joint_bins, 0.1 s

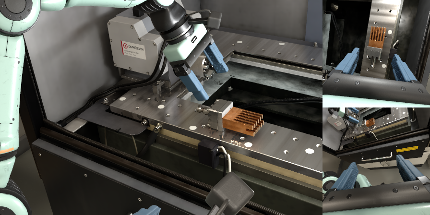R joints -4 -25 4 131 40 53 116, 259 -61 1179, 31 77 -56, 79 -54 -29, 94. L joints 19 6 -14 91 9 52 91, 406 442 1077, 44 -10 -89, -68 -69 -26, 80. Torso joints 340. Camera 207 -373 1546, 9 84 -53, 98 -16 -10

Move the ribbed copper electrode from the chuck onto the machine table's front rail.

128 128 128 128 128 128 128 255 127 124 129 133 126 124 129 216 128
